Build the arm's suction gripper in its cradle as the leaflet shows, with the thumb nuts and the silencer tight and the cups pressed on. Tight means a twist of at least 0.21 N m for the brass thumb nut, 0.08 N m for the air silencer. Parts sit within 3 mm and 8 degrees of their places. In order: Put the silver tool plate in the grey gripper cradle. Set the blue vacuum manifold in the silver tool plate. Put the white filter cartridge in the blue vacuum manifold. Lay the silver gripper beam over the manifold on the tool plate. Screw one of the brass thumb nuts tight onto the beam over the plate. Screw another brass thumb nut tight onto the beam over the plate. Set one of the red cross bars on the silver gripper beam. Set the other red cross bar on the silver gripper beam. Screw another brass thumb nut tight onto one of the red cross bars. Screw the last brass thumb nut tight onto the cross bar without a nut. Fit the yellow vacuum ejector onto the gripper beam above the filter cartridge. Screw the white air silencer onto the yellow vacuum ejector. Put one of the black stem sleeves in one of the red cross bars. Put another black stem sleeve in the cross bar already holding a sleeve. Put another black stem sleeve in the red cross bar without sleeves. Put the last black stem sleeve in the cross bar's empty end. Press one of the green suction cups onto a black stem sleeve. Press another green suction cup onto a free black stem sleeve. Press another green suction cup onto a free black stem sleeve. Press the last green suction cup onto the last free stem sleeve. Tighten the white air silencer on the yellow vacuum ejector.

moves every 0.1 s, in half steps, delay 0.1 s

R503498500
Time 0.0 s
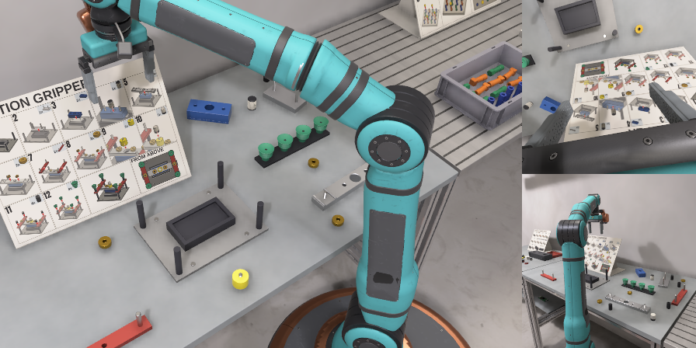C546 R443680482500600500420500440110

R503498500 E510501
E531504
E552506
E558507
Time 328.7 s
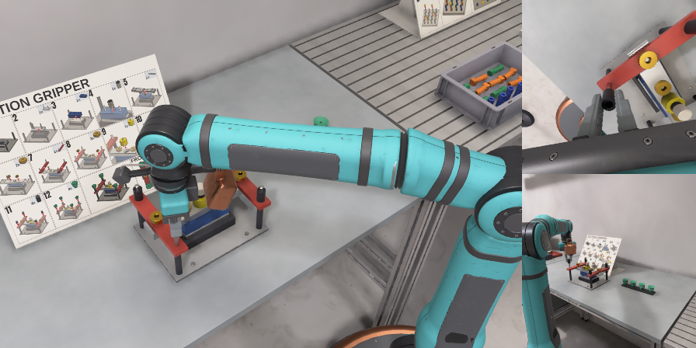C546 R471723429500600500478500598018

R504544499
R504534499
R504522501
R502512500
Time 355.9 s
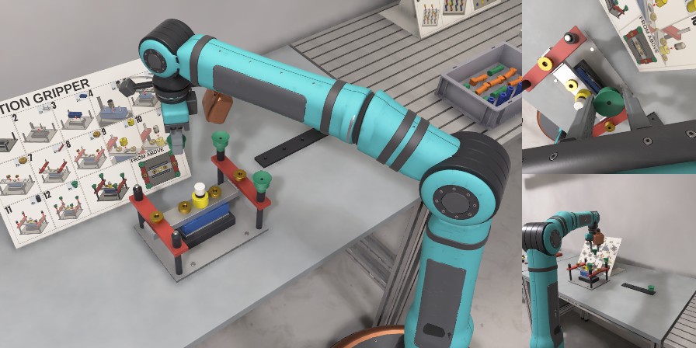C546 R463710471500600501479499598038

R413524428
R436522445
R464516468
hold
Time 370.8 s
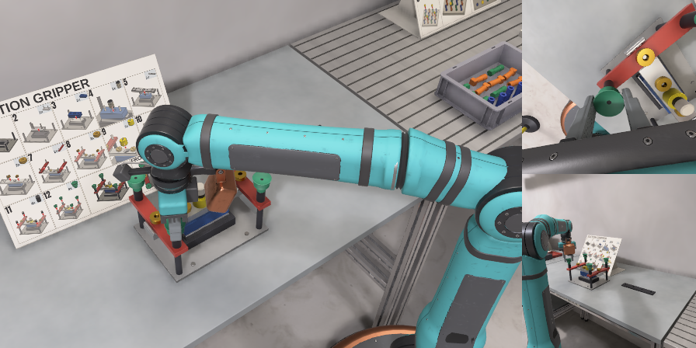C546 R471720429500600500485500599038

R502492500
hold
hold
hold
R502492498500500500512
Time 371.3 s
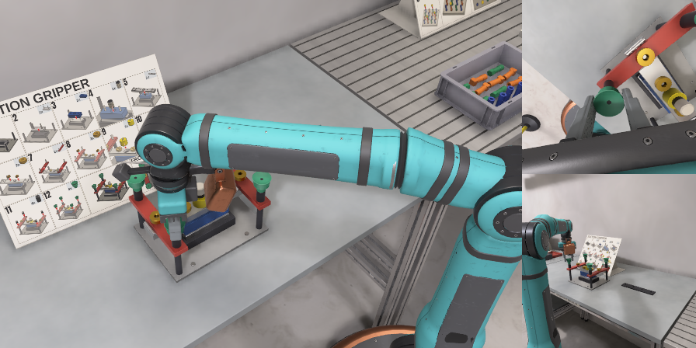C546 R471720429500600500485500599038

hold
hold
R504498501
hold
hold
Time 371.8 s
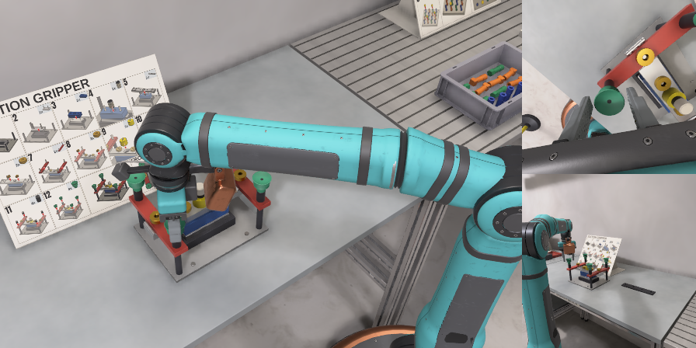C546 R471720429500600500485500599050

hold
R502476500
R504452501
R511424508
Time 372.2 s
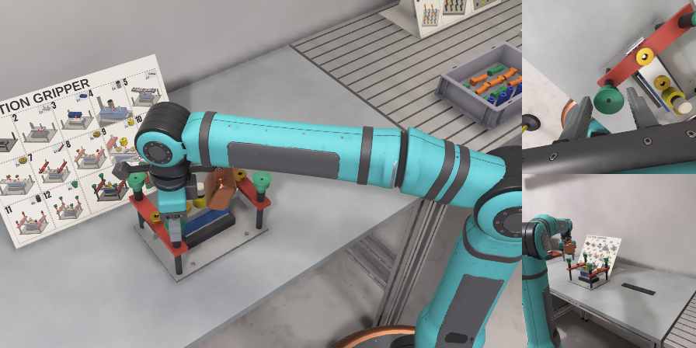C546 R471717429501600500485500599050

R522408517
R536402532
R548404544
R557408551
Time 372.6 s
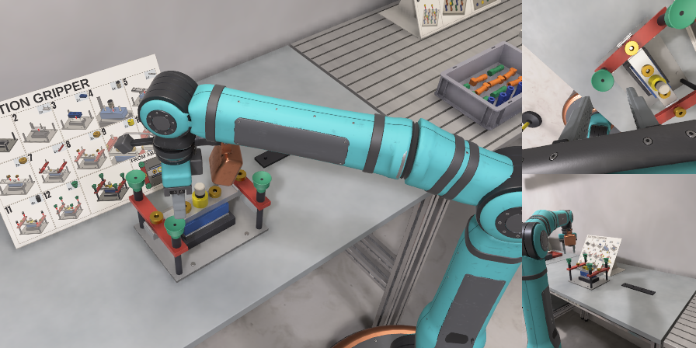C546 R475702433500600500485500599050

R560410556502500500540
R561412555502500500540
R558414555502500500540
R550426546500500500535
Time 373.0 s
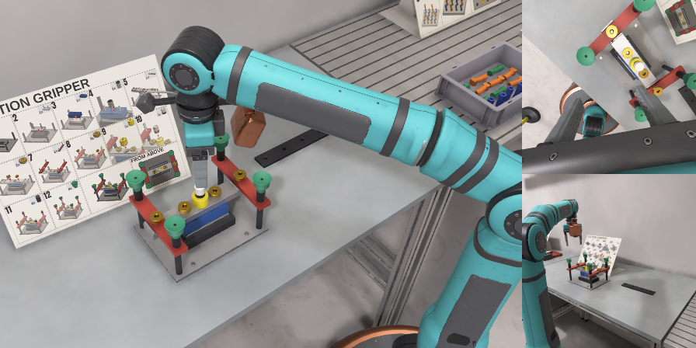C546 R484689441500600500485500599086

R539444534
R523466520
hold
hold
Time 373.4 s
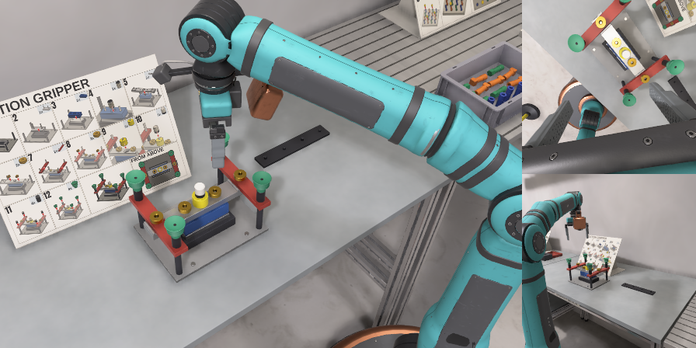C546 R489680447500600500485500599110

hold
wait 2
R502500500500478500500
R502500500500456500500
R502502502500438500500
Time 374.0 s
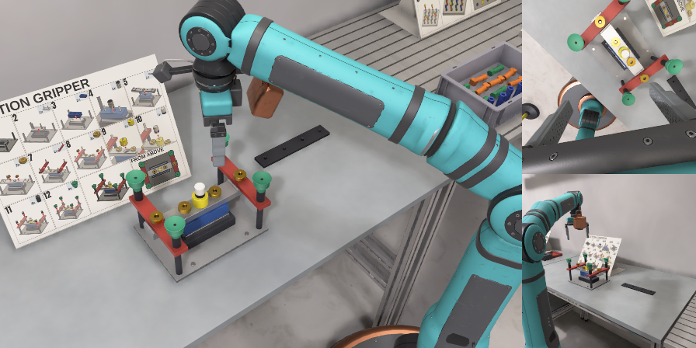C546 R489680447500600500480500598110

R501502502500434500460
R501502503500442500460
R499502502502454501460
R499502502502462501464
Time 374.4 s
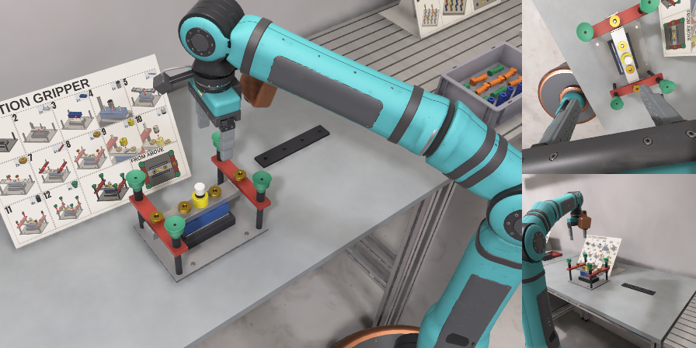C546 R489681448500600500447500585063

R501504503502464501500
R499504504500466500500
R499504504500466500500
R499502504499466501500
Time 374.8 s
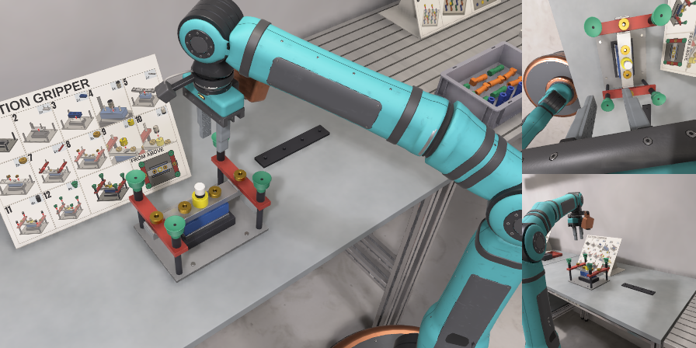C546 R489682448500600500430500572038

R500502503499466501500
R500504503500466500500
R498506504500466500500
R498506504500466500500
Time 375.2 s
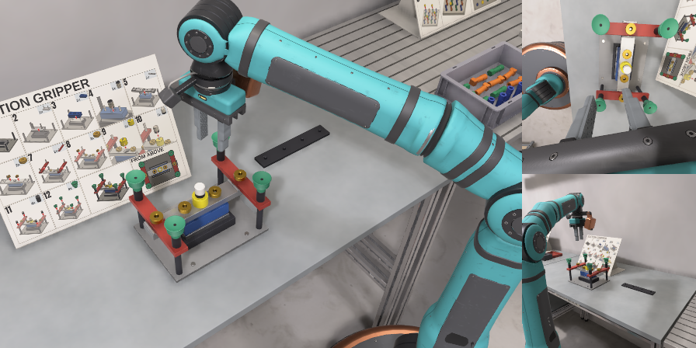C546 R488683449500600500419500559038

R499506506501466502500
R500506504501466502500
R500506504500466500500
R498506505500466500500
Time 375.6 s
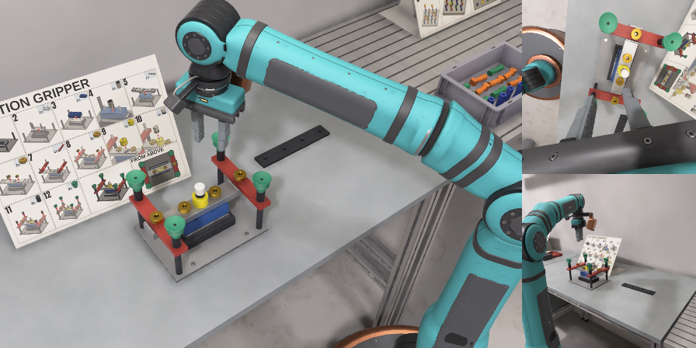C546 R487684450500600500408500539038

R498506505500466500500
R497506505500466500500
R499508504500466500500
R497508507500466500500
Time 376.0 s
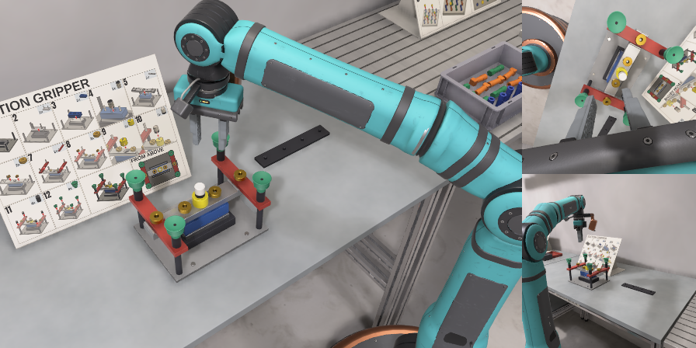C546 R487686451500600500403500522038

R497508507500466502500
R497508506500466502500
R498508504500466500500
R498508504500466500500
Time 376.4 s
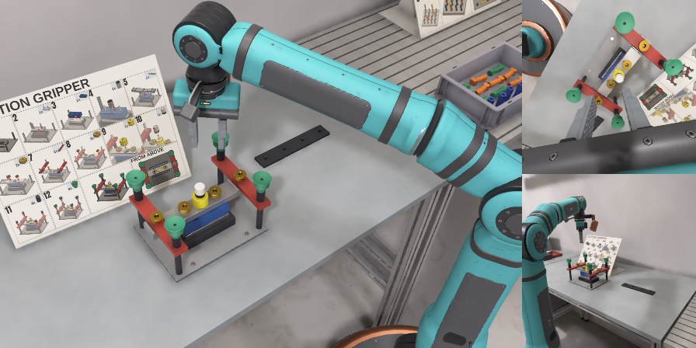C546 R486688452500600500400500500038

R498508506500466500500
R498510506500466500500
R499510506500466500500
R499510506502466500500
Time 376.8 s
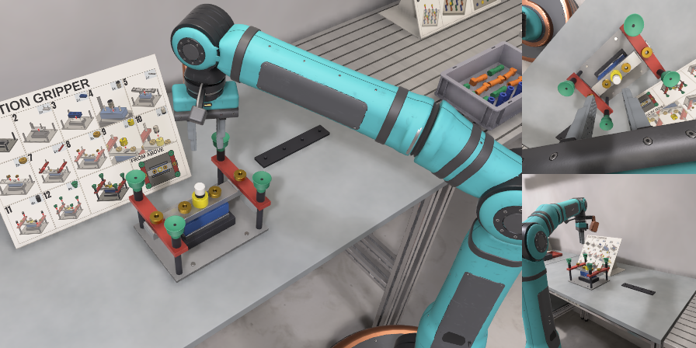C546 R485690453500600499402500480038

R499508506502466502500
R498508506499466502500
R498510506500466500500
R498510506500466500500
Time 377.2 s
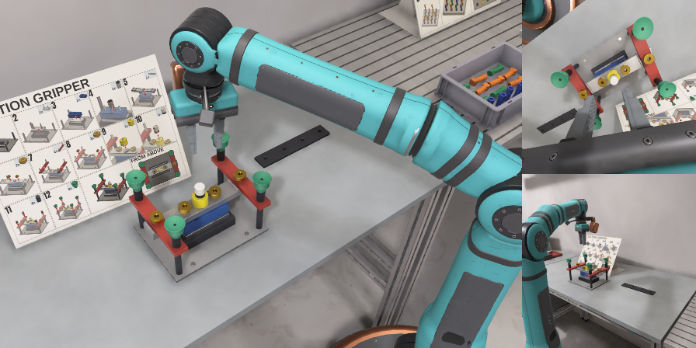C546 R484691454500600500408500461038

R498510505500466500500
R497510505500466500500
R499512506500466500500
R498512506500466500500
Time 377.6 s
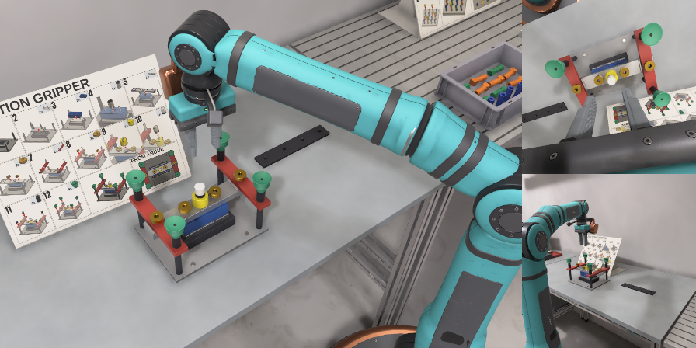C546 R483693455500600500416500446038

R499510504500466500500
R499510504502466501500
R498510506502464501500
R497510506500466500500
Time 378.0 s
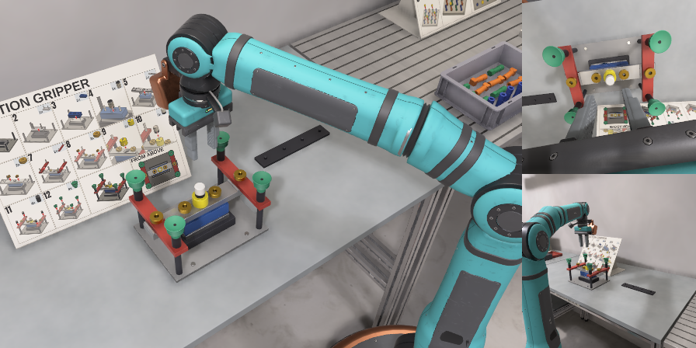C546 R483696456500600500430500429038

R498510504500466500500
R498512504500466500500
R500512503500466500500
R501512504498466501500
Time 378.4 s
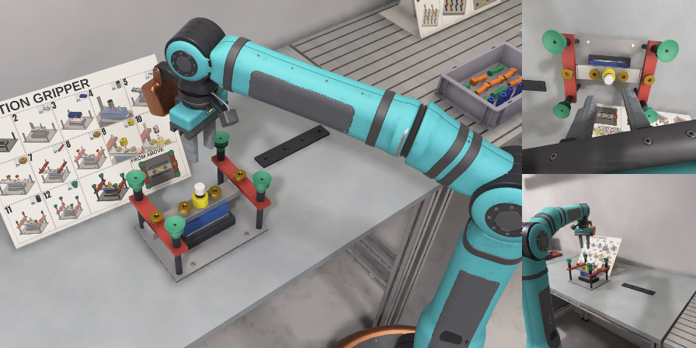C546 R482698457500600500446500416038

R500512504498466501500
R500512504500466500500
R499510503500466500500
R499510503500466500500
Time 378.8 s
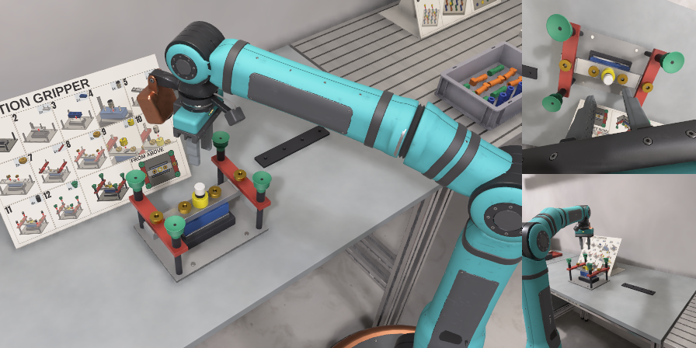C546 R482700458500600500463500407038

R499510503501466502500
R499512504501466502500
R500510502500466500500
R500510502500466500500
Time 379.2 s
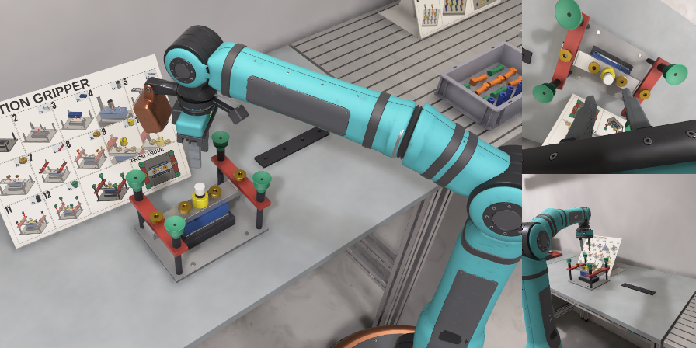C546 R481703459500600500483500402038

R500510502500466500500
R502512502500466500500
R502512500500464500500
R502512500500466500500
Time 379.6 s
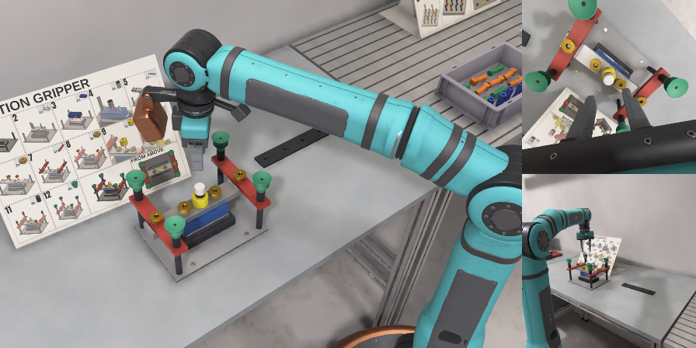C546 R481705459500600500502500400038

R502510500500468500500
R502506500500476500500
hold
hold
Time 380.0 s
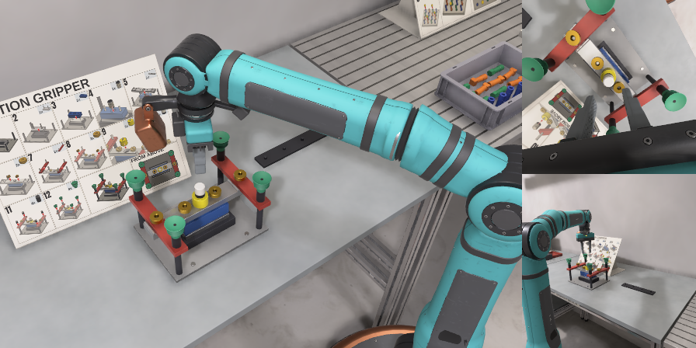C546 R481707459501600500519500402038

hold
hold
R502500500500490502500
R502504500500478502500
R502508500500470500500
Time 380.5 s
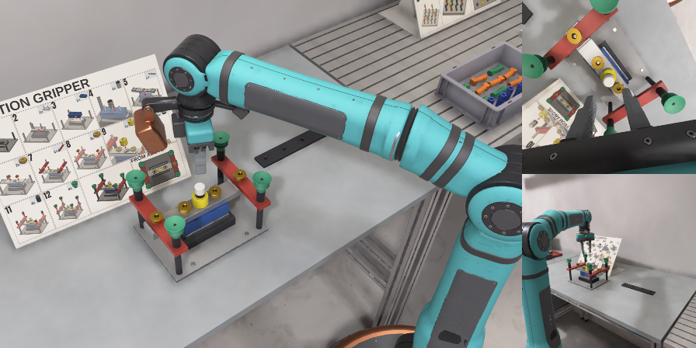C546 R480707459500600500522500402038

R502510499500466500500
R503512499500466500500
R503510499500466500500
R504510500500466500500
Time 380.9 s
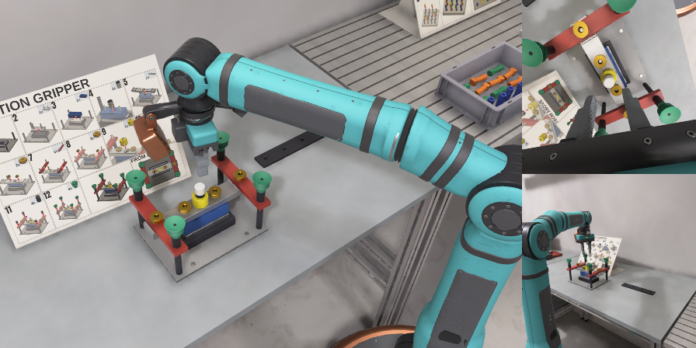C546 R480709459500600500539499408038

R503510499500466500500
R503510499500466500500
R503508499500466500500
R503508499500466500500
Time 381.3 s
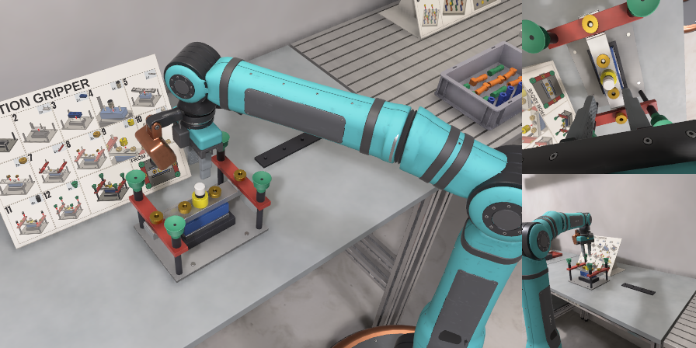C546 R481711459501600500559499419038

R503508500500466500500
R503508500500466500500
R503508500500466500500
R503508500500466500500
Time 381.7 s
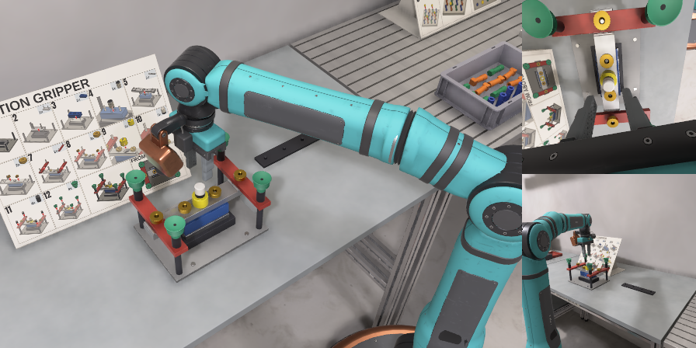C546 R481713459501600500573499432038

R502508499501466502500
R502508499501466502500
R502506499500466500500
R503506501500466500500
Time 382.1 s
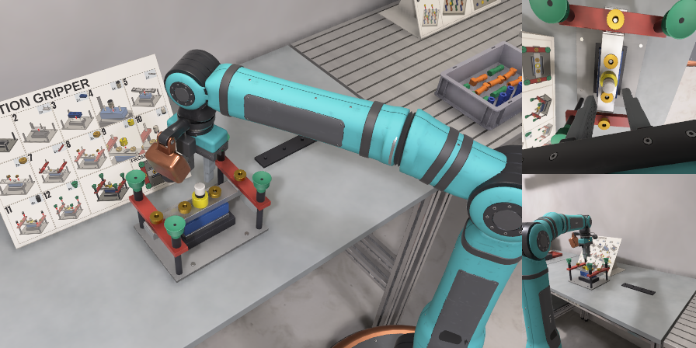C546 R480715459500600500584500446038

R503506501500466500500
R504506498500466500500
R504506498500464500500
R502506499500464500500
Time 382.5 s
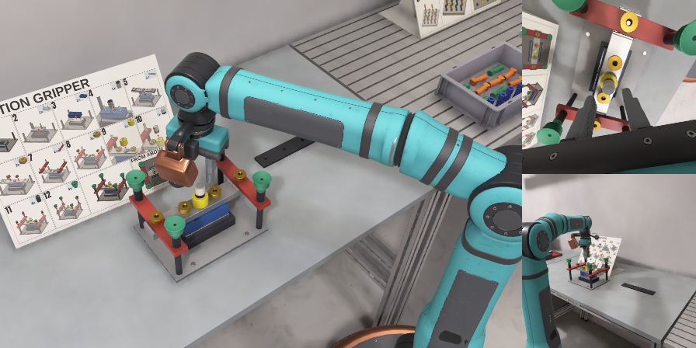C546 R481716459500600500593500464038

R502506499500466500500
R502506499500466500500
R504504499500466500500
R504504499500466500500
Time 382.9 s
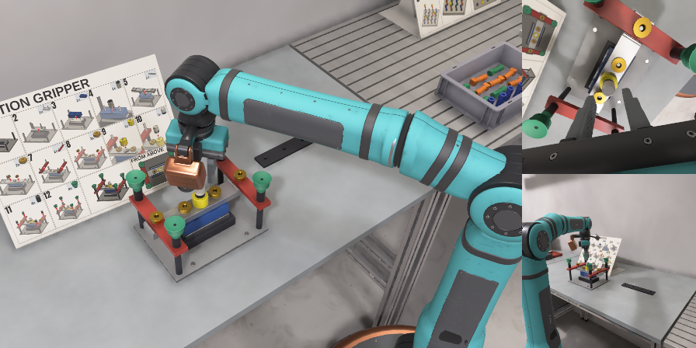C546 R480718459501600500599499486038

R502502500500466500500
R502502500500466500500
R502502500500466500500
R502502500500466500500
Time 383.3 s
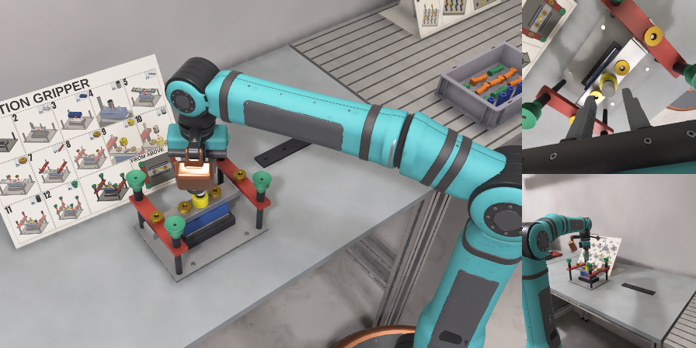C546 R481718459501600500600499506038

R502504498500464500500
R502504498500454500500
R502502498500444500500
R504500501500436500500
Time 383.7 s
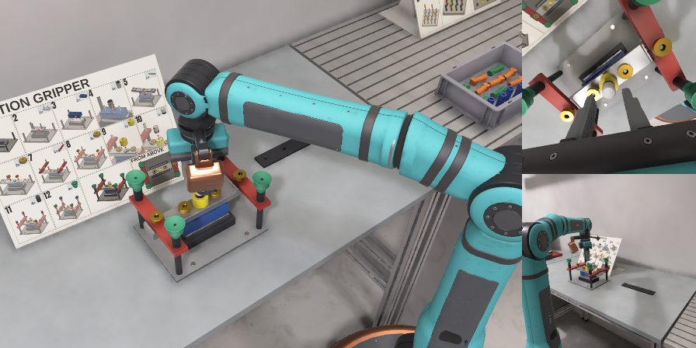C546 R480719459501600500596499528038

R502500501500436500500
R503500499500454500500
hold
hold
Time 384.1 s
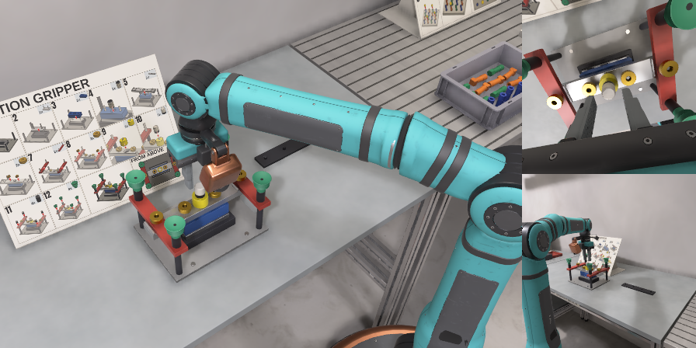C546 R480720459501600500583499556038

R503498500
hold
hold
R503510500
R503522500499500502500
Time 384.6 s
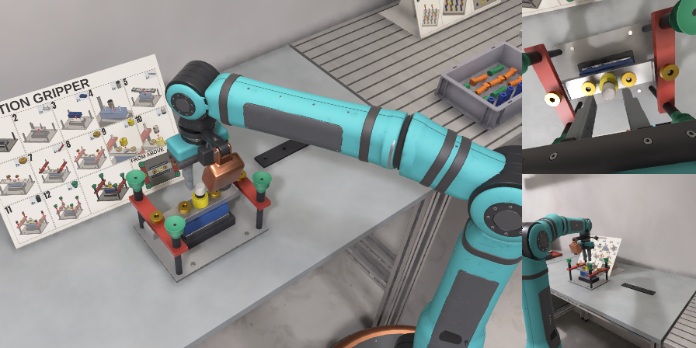C546 R481720459501600500581499559038

R502532501
R502532501
R502526501
R503518500
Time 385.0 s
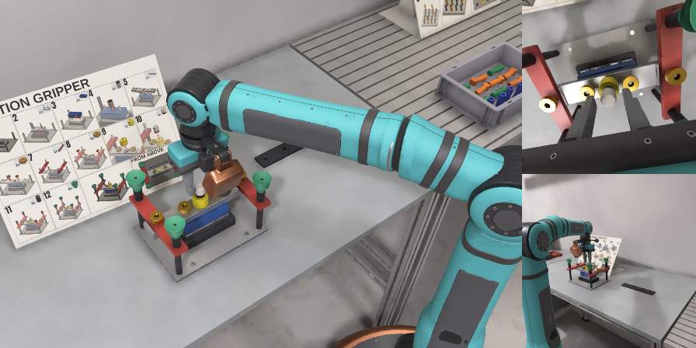C546 R480726459500600500581500559038

hold
hold
hold
R501498498500500500476
hold
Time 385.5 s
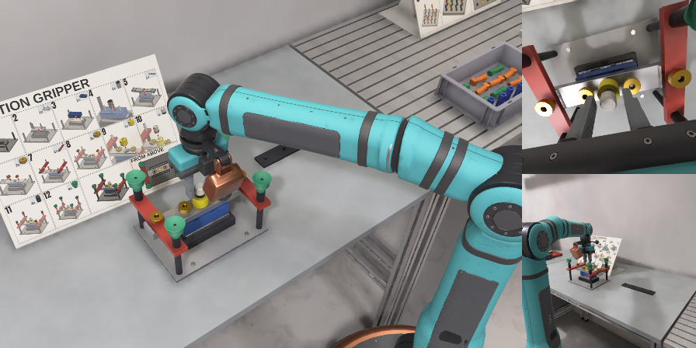C546 R481727459500600500581500559037

hold
hold
R503498500500524500500
R503498500500566500492
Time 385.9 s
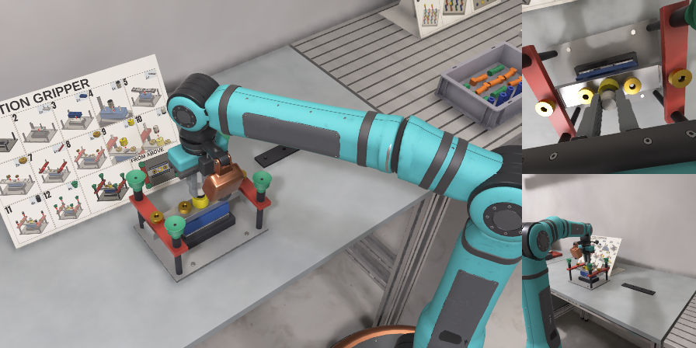C546 R480727459500600500581500559021

R503498499499604502500
R503498499499626502500
R503498499499634502500
R502498500500636500500
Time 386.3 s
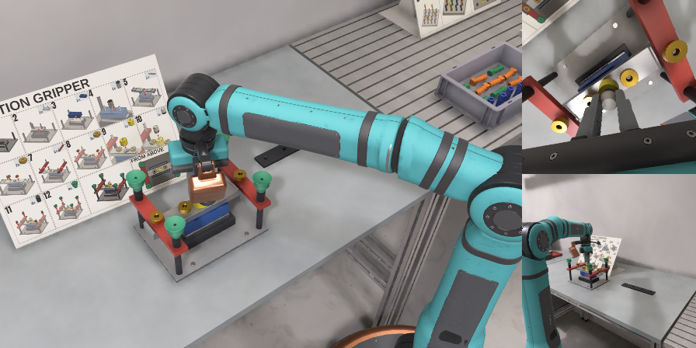C546 R480727459500600500600500505021

R502498500500638500500
R502498500500638500500
R502498499501638502500
R503498500501636502500
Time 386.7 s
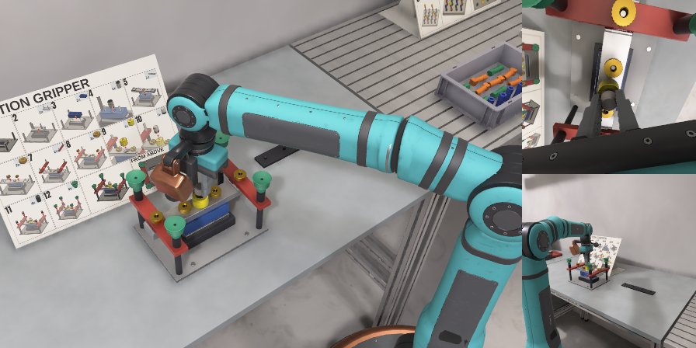C546 R480727459500600500574500433021

R503498500501636501500
R503498499500638500500
R502498501500638500500
R502498500500638500500
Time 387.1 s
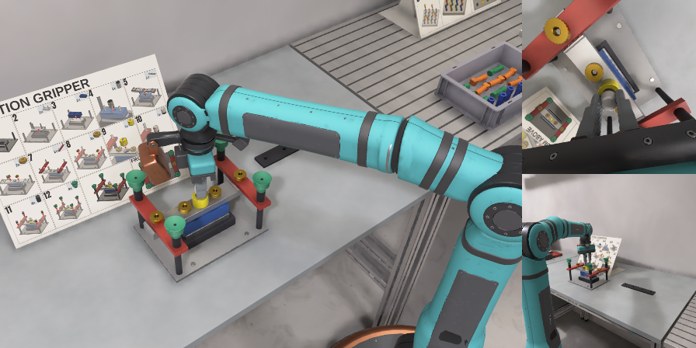C546 R480727459500600500504500400021

R502498500502638500500
R502498500502640500500
R502498499502640499500
R503498500500640500500
